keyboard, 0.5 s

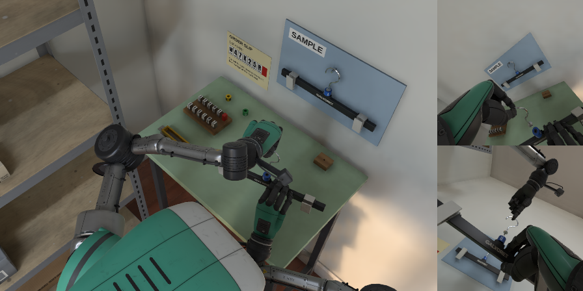R 157 985 623, 45 -3 89, -7 -100 1, 18, tips 14 21 124, 20 55 126, 4 55 126, -13 54 122, -28 49 109. L 133 845 642, 19 93 32, -47 37 -80, 0, tips 15 -40 125, 17 -53 126, 7 -45 63, -10 -43 56, -22 -42 51. Base. Camera 1144, 0 79 61, 100 0 0

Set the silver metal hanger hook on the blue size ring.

R> x15 L> a4 f8 s4 thumb 2 0 0
